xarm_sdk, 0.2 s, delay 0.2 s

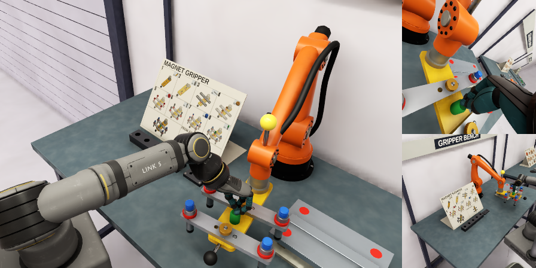R 462 -230 182, 1 0 -100, 77 -64 1, 0, tips 11 41 102, 18 37 104, 4 41 104. Base. Camera 105 -602 782, 45 67 -60, 83 -55 1
arm.set_servo_cartesian([461.7, -229.8, 182.2, 179.7, -0.2, 50.0])
arm.set_gripper_position(0)
arm.move_thumb(11.2, 41.1, 102.1)
arm.move_index(17.8, 37.1, 103.6)
arm.move_middle(4.3, 40.8, 103.6)
base.move(0.0, 0.0, 0.0)

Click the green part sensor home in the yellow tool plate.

arm.set_servo_cartesian([463.3, -228.7, 187.2, 179.8, -0.2, 49.9])
arm.set_gripper_position(2)
arm.move_thumb(17.1, 66.3, 86.3)
arm.move_index(14.8, 19.9, 93.3)
arm.move_middle(4.3, 32.2, 98.6)
base.move(0.1, 0.1, 0.0)
